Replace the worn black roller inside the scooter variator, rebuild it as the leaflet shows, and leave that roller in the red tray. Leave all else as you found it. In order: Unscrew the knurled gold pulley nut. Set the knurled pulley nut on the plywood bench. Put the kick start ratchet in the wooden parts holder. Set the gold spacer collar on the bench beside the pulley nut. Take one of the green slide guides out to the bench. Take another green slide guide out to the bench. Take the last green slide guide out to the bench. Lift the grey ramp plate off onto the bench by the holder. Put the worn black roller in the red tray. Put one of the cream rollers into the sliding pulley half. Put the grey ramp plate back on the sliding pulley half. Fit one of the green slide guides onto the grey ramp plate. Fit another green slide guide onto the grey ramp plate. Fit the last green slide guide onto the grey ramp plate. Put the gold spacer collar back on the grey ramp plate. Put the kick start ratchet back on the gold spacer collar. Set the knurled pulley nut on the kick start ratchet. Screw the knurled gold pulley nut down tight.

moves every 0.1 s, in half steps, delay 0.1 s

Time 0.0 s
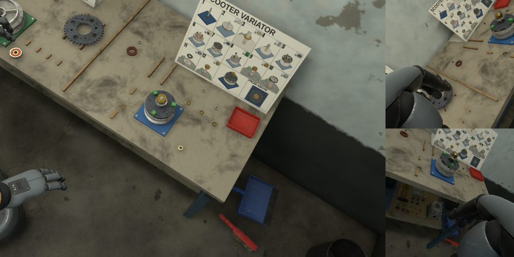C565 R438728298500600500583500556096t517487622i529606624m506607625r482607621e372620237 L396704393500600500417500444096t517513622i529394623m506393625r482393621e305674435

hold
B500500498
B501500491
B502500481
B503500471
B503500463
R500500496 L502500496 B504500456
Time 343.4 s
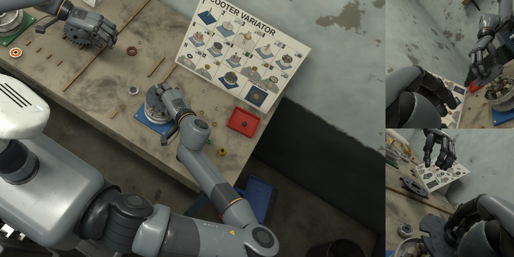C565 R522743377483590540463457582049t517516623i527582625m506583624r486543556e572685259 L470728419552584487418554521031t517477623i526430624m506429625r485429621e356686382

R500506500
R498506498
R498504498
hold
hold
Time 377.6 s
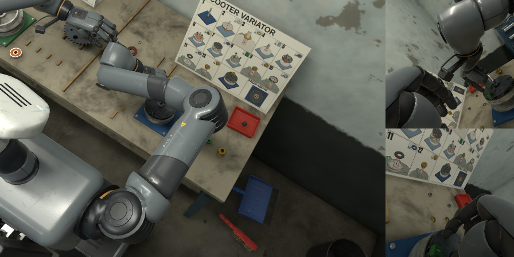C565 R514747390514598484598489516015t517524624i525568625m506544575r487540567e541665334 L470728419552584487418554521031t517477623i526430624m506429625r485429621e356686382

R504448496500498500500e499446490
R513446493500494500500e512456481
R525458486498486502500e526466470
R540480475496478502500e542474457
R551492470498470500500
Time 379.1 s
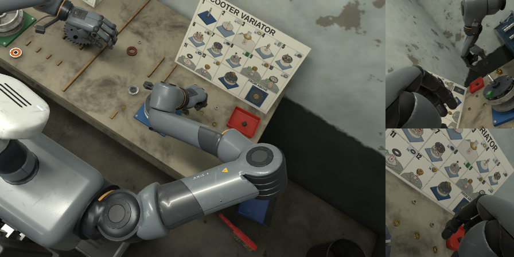C565 R546739371521597490571492570015t517524624i525568625m506544575r487540567e567651293 L470728419552584487418554521031t517477623i526430624m506429625r485429621e356686382

R545546461498476502500
R539550467500478500500
R530556474500484500500
R519560483500492502500e510542481
R508558495e508546499
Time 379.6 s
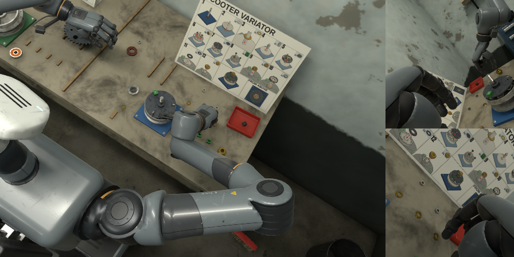C565 R557753362522597493555493583015t517524624i525568625m506544575r487540567e571658279 L470728419552584487418554521031t517477623i526430624m506429625r485429621e356686382

R504550498500500500500
R500536500
R500522500
hold
hold
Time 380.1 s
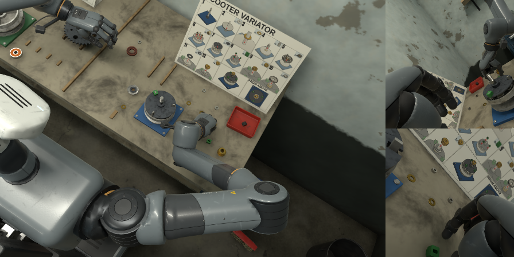C565 R558765361522597493554494584015t517524624i525568625m506544575r487540567e573666280 L470728419552584487418554521031t517477623i526430624m506429625r485429621e356686382

hold
R500502500502500500500
R500506500
R500510498504502500500
R498512498504504500500
R498512498504504500500
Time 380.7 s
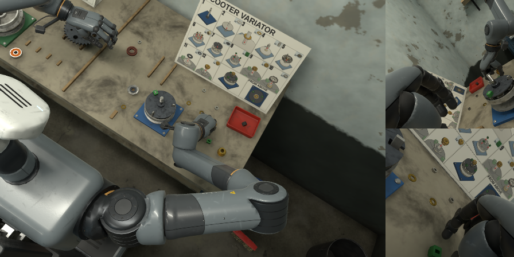C565 R558766361521598495554492584015t517524624i525568625m506544575r487540567e573667280 L470728419552584487418554521031t517477623i526430624m506429625r485429621e356686382

R498512498504504502500
R500510498504502502500
R500506500504502500500
hold
hold
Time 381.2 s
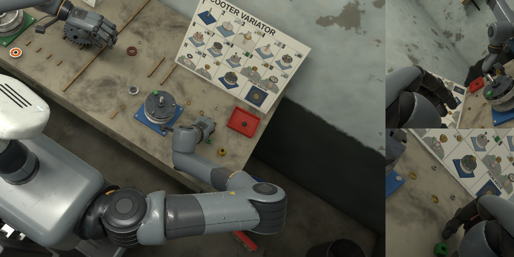C565 R558769361520598498557490582015t517524624i525568625m506544575r487540567e573670280 L470728419552584487418554521031t517477623i526430624m506429625r485429621e356686382

hold
Rt500505500i499493500
hold
Rt500505500i499493500
Rt500505500i499493500
Rt500505500i499493500
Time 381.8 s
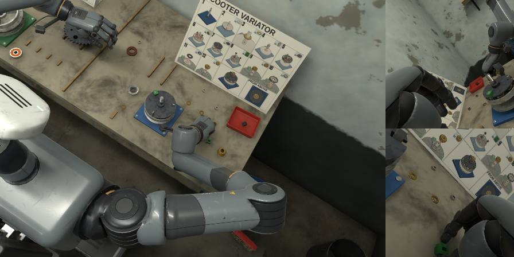C565 R558769361521598498557490581006t517529624i525561626m506544575r487540567e573670280 L470728419552584487418554521031t517477623i526430624m506429625r485429621e356686382

Rt500505500i499493499
Rt501503499i500495498
Rt501507497i499492496m500500498r500500498
Rt501509497i499491496m500500497r500500497
Rt501510497
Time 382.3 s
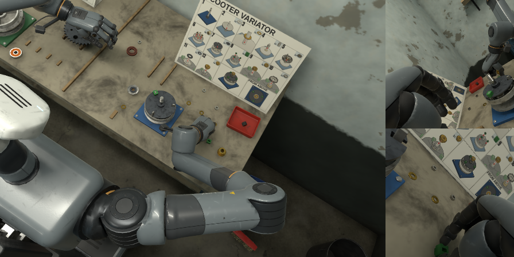C565 R558769361521598498557490581003t516531624i524557625m506544574r487540566e573670280 L470728419552584487418554521031t517477623i526430624m506429625r485429621e356686382

Rt502510498m500500497r500500497
Rm500500497r500500497
hold
Ri499491497m500500497r500500497
hold
Rt503509498m500500497r500500497
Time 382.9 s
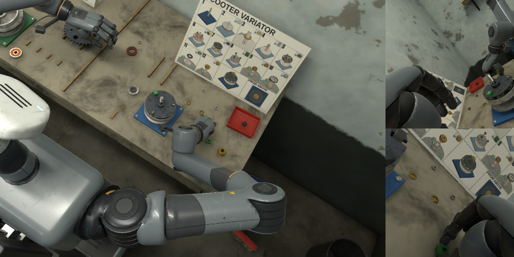C565 R558769361521598498557490581002t516532624i524557625m506544568r487541560e573670280 L470728419552584487418554521031t517477623i526430624m506429625r485429621e356686382

hold
Rm500500497r500501498
hold
R500496498
R500486498m500501499r500501499
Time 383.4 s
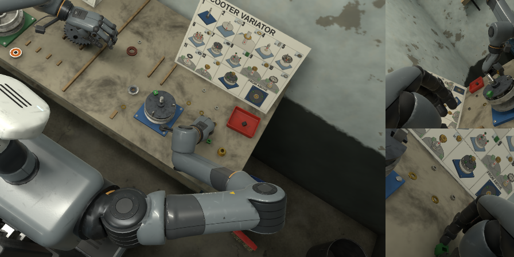C565 R558769361521598498557490581002t516532624i524557625m506544565r487541557e573670280 L470728419552584487418554521031t517477623i526430624m506429625r485429621e356686382

R498474500
R496462500
R490454501500494500500e497472484
R480450500500482500500e496468478
R472450502500476500500
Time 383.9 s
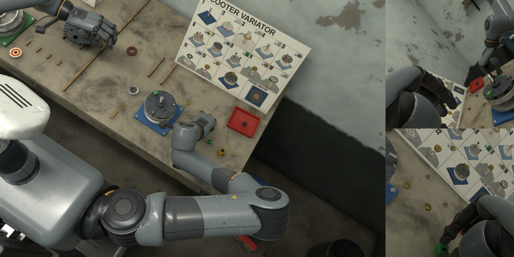C565 R556760361521598499554490583003t516532624i524557625m506545564r486542557e573665277 L470728419552584487418554521031t517477623i526430624m506429625r485429621e356686382

R468450499500474500500
R466450501500472500500
R466450501500472500500
R466450501500474500500
R464450501500474500500e492474473
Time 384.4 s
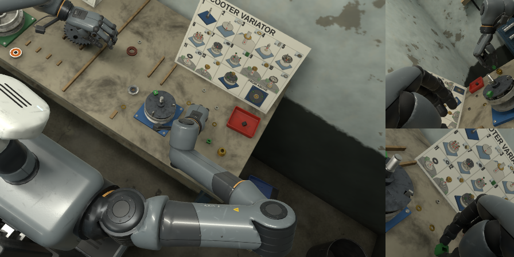C565 R547746361521598504531490594003t516532624i524557625m506545564r486542557e572659269 L470728419552584487418554521031t517477623i526430624m506429625r485429621e356686382

R466456503500474500500e487456491
R472468502500478502500e481434511
R478476502500482502500e478430518
R478484502498480500500e481450515
R474490504498476500500e489476507
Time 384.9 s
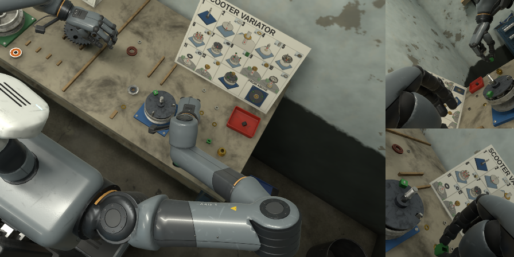C565 R539736362519598509511489599003t516532624i524557625m506545564r486542557e568646267 L470728419552584487418554521031t517477623i526430624m506429625r485429621e356685382

R469494506500474500500e498496504
R469498508500474500500e502508502
R469500510500474500500e504514502
R467498509500474502500e506514502
R467496509500474502500e506512504
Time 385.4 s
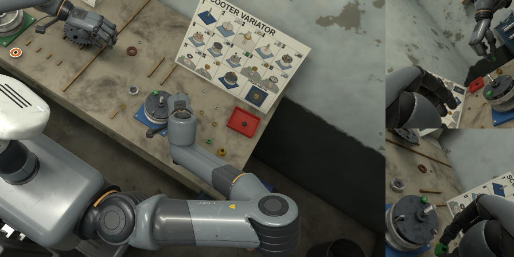C565 R531735364517598512486490599003t516532624i524557625m506545564r486542557e567644269 L470728419552584487418554521031t517477623i526430624m506429625r485429621e356686382

R469498510500472500500e506510506
R469498510500472500500e503510508
R467498509500474500500
R467498509500474500500
R467500511502472502500
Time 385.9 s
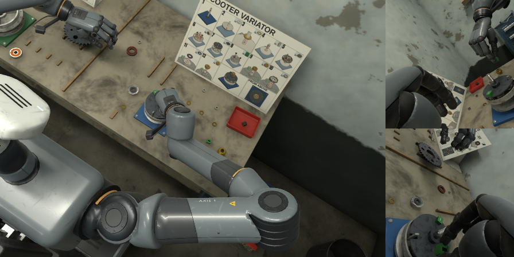C565 R522735367513598516462490592003t516532624i524557625m506545564r486542557e568646271 L470728419552584487418554521031t517477623i526430624m506429625r485429621e356686382

R469508514500474502500
R472520518500476500500
R478528518500482500500
R485538513500490502500
R491536507502494502500
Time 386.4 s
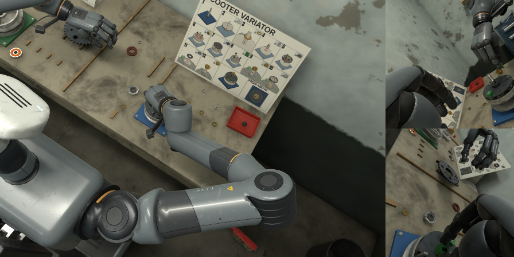C565 R515740371510598518444490582003t516532624i524557625m506545564r486542557e568647281 L470728419552584487418554521031t517477623i526430624m506429625r485429621e356686382

R496530502
R498518498
hold
hold
hold
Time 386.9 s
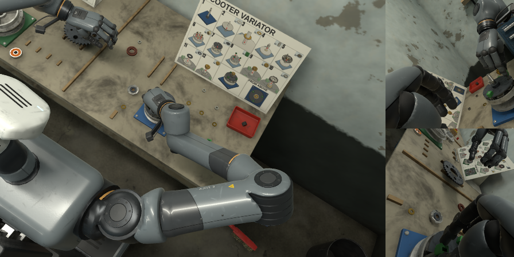C565 R514745372509598519442489581003t516532624i524557625m506545564r486542557e570654283 L470728419552584487418554521031t517477623i526430624m506429625r485429621e356686382

R502502500
R502504500
R502504502
hold
hold
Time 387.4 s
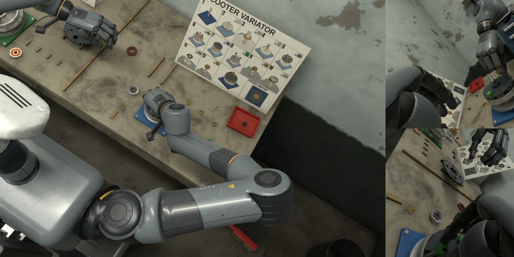C565 R514746372508598519442489581003t516532624i524557625m506545564r486542557e570654284 L470728419552584487418554521031t517477623i526430624m506429625r485429621e356686382

hold
hold
R500502498
hold
R500500498
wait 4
R500502500
hold
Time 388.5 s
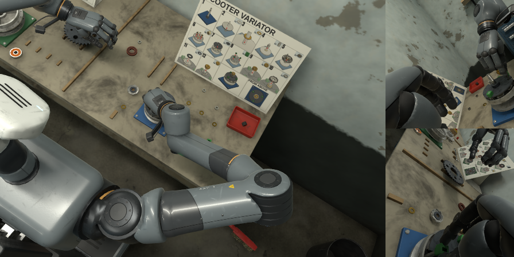C565 R514746372508598519442489581003t516532624i524557625m506545564r486542557e570655283 L470728419552584487418554521031t517477623i526430624m506429625r485429621e356686382

R498502500
R498502500
R500504500
hold
R500502500
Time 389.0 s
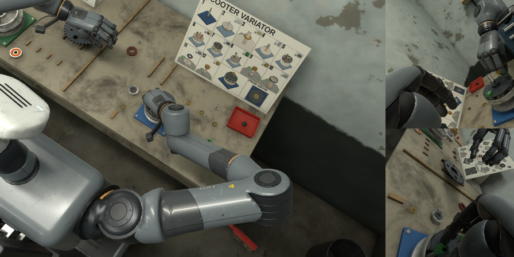C565 R514747372509598519442489581003t516532624i524557625m506545564r486542557e570655284 L470728419552584487418554521031t517477623i526430624m506429625r485429621e356686382

hold
R500502500
R500502500
R500504500
hold
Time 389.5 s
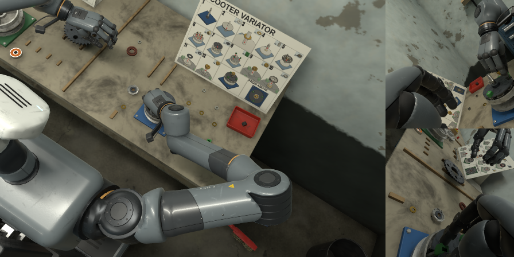C565 R514748372508598519442489581003t516532624i524557625m506545564r486542557e570656284 L470728419552584487418554521031t517477623i526430624m506429625r485429621e356686382

R500504500
hold
R500502500
R500502500500500498500
hold
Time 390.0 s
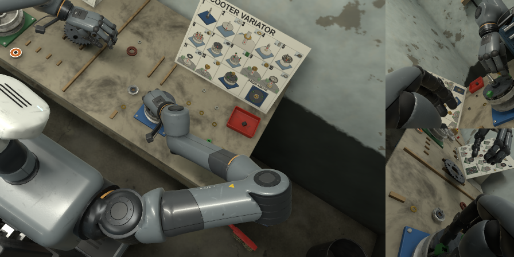C565 R514748372508598519442489581003t516532624i524557625m506545564r486542557e571657284 L470728419552584487418554521031t517477623i526430624m506429625r485429621e356686382

hold
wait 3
R502500498
hold
R500500500
hold
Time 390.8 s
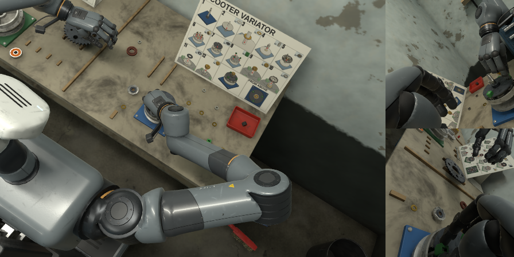C565 R514749372509598519442490581003t516532624i524557625m506545564r486542557e571657284 L470728419552584487418554521031t517477623i526430624m506429625r485429621e356686382

hold
Rt503510497i499491497r500501500
R500502500
hold
R500502498
